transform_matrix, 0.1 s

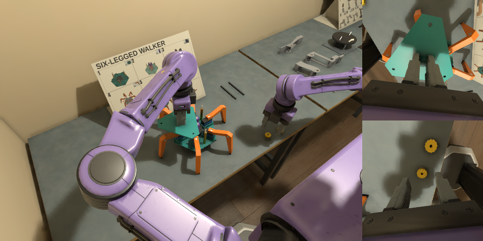R 360 -215 57, 0 0 -100, -95 -31 0, 50. L 511 101 176, -1 1 -100, 89 -45 -1, 17. Base. Camera 100 361 745, 54 -34 -77, -55 -83 -2
right matrix: 0.306 -0.952 0.002 0.360 -0.952 -0.306 0.001 -0.215 0.000 -0.002 -1.000 0.057; gripper: 0.050
left matrix: 0.449 0.893 -0.007 0.511 0.893 -0.449 0.008 0.101 0.004 -0.010 -1.000 0.176; gripper: 0.017
base: 0.000 0.000 0.000

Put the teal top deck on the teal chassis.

right matrix: 0.307 -0.952 0.002 0.360 -0.952 -0.307 0.002 -0.215 -0.001 -0.003 -1.000 0.057
left matrix: 0.508 0.861 -0.002 0.520 0.861 -0.508 -0.002 0.042 -0.002 -0.001 -1.000 0.167; gripper: 0.008
